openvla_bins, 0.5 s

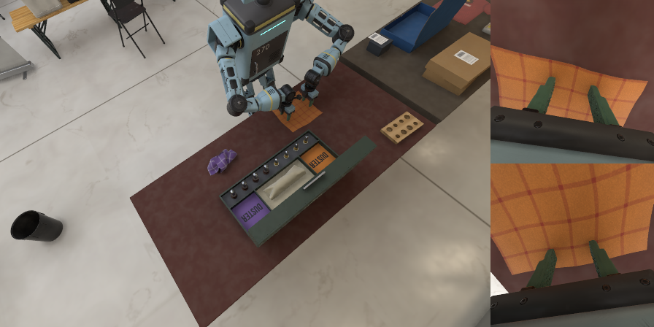R 256 -306 1494, 9 45 89, 56 72 -42, 53. L 407 -404 1528, 9 45 89, 56 72 -42, 53. Base. Camera 2036, -9 -45 -89

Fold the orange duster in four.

128 128 128 127 128 128 181 128 128 128 128 128 128 181 128 128 128
